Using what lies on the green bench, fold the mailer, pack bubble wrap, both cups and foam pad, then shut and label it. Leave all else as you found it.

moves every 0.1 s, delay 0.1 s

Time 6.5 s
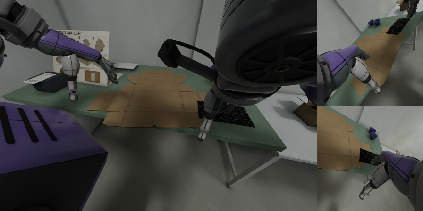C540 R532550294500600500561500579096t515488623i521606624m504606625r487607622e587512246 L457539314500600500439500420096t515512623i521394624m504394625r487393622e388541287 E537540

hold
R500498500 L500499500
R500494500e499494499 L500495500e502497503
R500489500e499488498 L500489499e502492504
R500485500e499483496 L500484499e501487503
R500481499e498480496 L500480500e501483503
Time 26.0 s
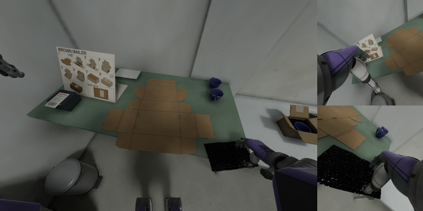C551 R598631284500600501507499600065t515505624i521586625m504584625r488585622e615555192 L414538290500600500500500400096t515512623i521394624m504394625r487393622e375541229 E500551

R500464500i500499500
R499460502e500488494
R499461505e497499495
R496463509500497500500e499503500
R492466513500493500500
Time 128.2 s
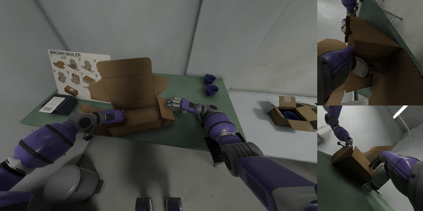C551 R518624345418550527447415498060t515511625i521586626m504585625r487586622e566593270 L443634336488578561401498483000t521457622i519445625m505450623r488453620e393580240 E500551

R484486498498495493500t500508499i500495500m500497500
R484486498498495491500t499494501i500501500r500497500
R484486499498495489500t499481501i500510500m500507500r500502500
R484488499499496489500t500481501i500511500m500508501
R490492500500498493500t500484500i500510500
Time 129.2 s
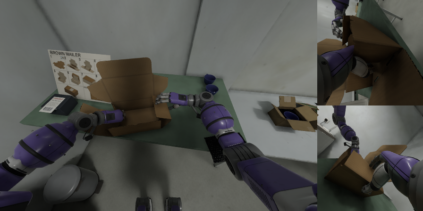C551 R506616343428567517431428495071t515503624i521590625m504587625r487588622e568594269 L443634336488578561401498483000t521457622i519445625m505450623r488453620e393580240 E500551

R485495501501498488500t500510500i500494500m500497500
R481495500502499485500t500511500i500494500m500496500r500494500
R481496498503500484500t500507500
R485499498503501487500t500503500i500499500m500499500r500497500
R490502499504501489500t500498500i500501500m500501500r500502500
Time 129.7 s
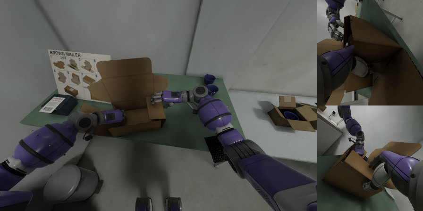C551 R499614343446582519416446492057t516512624i521584625m504584625r487583622e569592271 L443634336488578561401498483000t521457622i519445625m505450623r488453620e393580240 E500551

R492504499504501490500t499496500i500502500m500502500r500503500
R492505499505501491500
R493506499506501491500
R494507499507502490500
R496508498507502490500
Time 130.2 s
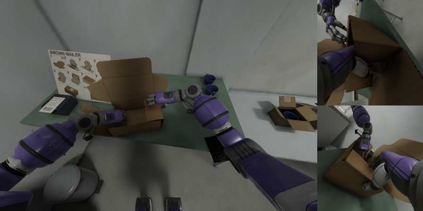C551 R496616342460588527409461490063t515507624i521585625m504585625r487586622e570592271 L443634337488578561401498483000t521457622i519445625m505450623r488453620e393580240 E500551

R497509499507502491500i500497500m500497500r500497500
R499511499508502491500t501508500i500496500m500498500r500494500
R500513499509502490500t501509500
R501515499509502490500t501509500i500496500m500498500r500496500
R502517500509503491500t500505500i500494500r500497500
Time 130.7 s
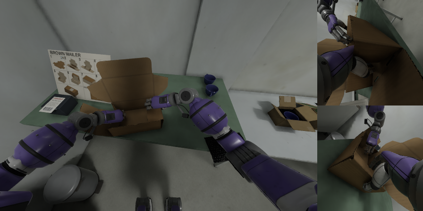C551 R495621342477588541403479489057t515512624i521584625m504584625r487581622e571593269 L443634337488578561401498483000t521457622i519445625m505450623r488453620e393580240 E500551

R506518501510505493500t500505500m500497500r500496500
R510517501510505495500t500505500i500494500m500496500r500496500
R511513500507500496500i500495500m500496500r500496500
R510509500504495495500t500505499i500495499m500496499r500496500
R506505500501495496500t500505499i500493500m500496500r500496500
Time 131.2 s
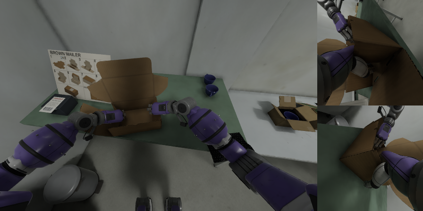C551 R499628342489582556401492492044t515520624i520579625m504579625r487575622e573596263 L443634337488578561401498483000t521457622i519445625m505450623r488453620e393580240 E500551

Rt500505499r500498499
R502502500t500504499i501492499r501498499
R502501500t500504499i501492499m500497499r501498499
R502500500t500507499i501489499m500494499
R502500501t501507499i500489499m500494499r500499500
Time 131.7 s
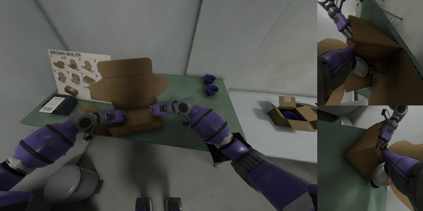C551 R500629342489582557401495488035t515527623i520577625m504576625r488573621e574595263 L443634336488578561401498483000t521456622i519445625m505449623r488453620e393580240 E500551

Rt501506499i500488498m500494499r500499500
Rt500506499i500487498m500493499r500499500
Rt500506499i500487498m500493499
Rt500507498i500486497m500493498r500499500
Rt501508497i500485497m500492498r500498500
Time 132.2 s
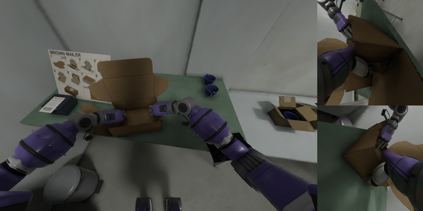C551 R500629342489582556401495487022t516535622i521573625m504572625r488571621e574595263 L443634336489578561401499484000t521456622i519445625m505449623r488453620e393580240 E500551

Rt501509497i500485497m500492498
Rt501510497i500485497m500492498r500498500
R503502500t501511496i499485496m500492498r500498500
R503505498500501500500t501512496i499484496m500492498r500498500
R503507498t502513496i499484496m500491498r500498500
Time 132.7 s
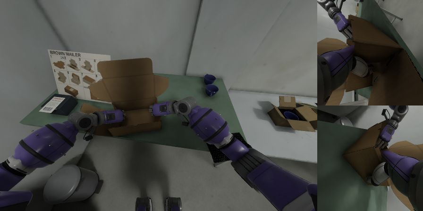C551 R500629342489582556401496487017t516538621i521570625m504569625r488569621e574595263 L443634336489578561401499484000t521456622i519445625m505449623r488453620e393580240 E500551

R502509499t503513496i500484496r500497500
R502510499499500499500t504514495i500484496m501491498
R501512499t505516494i500484496m501491498r500497499
R501514498t505517493m500491497r500497499
R502516498t504518492i499484494m500491497
